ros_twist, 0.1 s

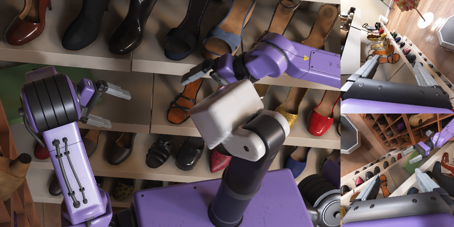R 373 -41 635, 25 55 -80, 33 72 61, 94. L 466 150 473, -7 -85 -53, -26 53 -81, 94. Camera -265 263 1479, 56 -21 -80, -21 -97 10

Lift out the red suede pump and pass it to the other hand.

right_twist: {linear: {x: -0.033, y: 0.060, z: 0.012}, angular: {x: -0.32, y: -0.69, z: 0.62}}
right_gripper: {position: 0.094}
left_twist: {linear: {x: 0.061, y: 0.071, z: -0.157}, angular: {x: 0.90, y: -0.71, z: 0.11}}
left_gripper: {position: 0.094}
